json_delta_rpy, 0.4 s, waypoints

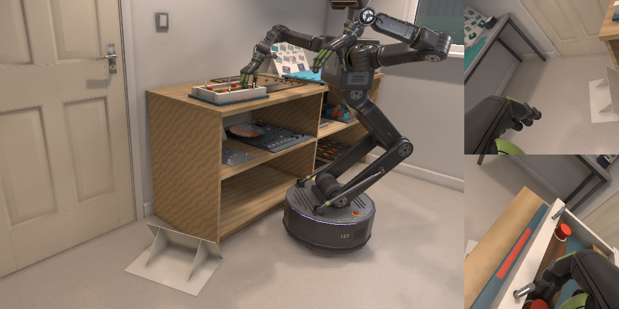R 496 -103 879, 0 -1 -100, 82 57 0, 36, tips 15 21 125, 24 72 125, 6 73 126, -9 39 64, -21 38 58. L 283 432 1057, 0 0 -100, -100 0 0, 96, tips 15 12 123, 21 -106 124, 4 -106 125, -13 -107 122, -28 -104 102. Base. Camera 840 1793 1254, -13 -92 -37, -99 12 3

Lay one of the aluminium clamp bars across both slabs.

{"right": {"position": {"x": 0.5, "y": -1.3, "z": 24.3}, "rotation": {"roll": 0.0, "pitch": 0.0, "yaw": -0.2}, "grip": 0.42, "thumb": {"thumb_x": 0.0, "thumb_y": -2.0, "thumb_z": 0.0}, "index": {"index_x": 0.0, "index_y": 2.0, "index_z": 0.0}, "middle": {"middle_x": 0.0, "middle_y": 2.0, "middle_z": 0.0}, "ring": {"ring_x": -0.7, "ring_y": 1.1, "ring_z": 1.8}, "little": {"little_x": 0.1, "little_y": 0.5, "little_z": 0.3}}, "left": {"position": {"x": 0.2, "y": -0.2, "z": 0.0}}, "base": {"forward": -0.1, "left": 0.0, "turn_left": 0.0}}
